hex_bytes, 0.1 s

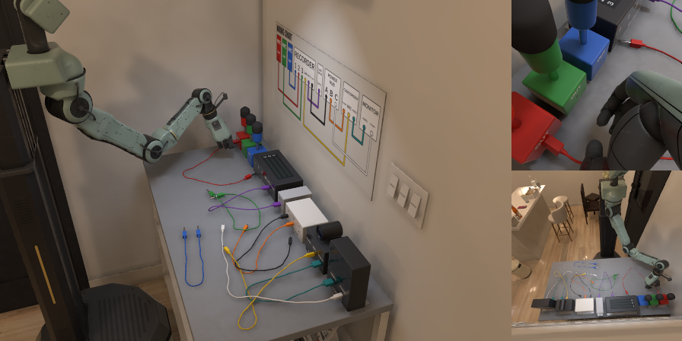R -145 1030 1953, 12 83 54, 43 45 -79, 12, tips 22 34 129, 23 79 131, 8 53 90, -14 48 79. Base. Camera 1894, -1 52 85, 100 1 0

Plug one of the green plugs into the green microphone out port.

7B484979F8017A4757E47800800800800800800800800800800800800800800800
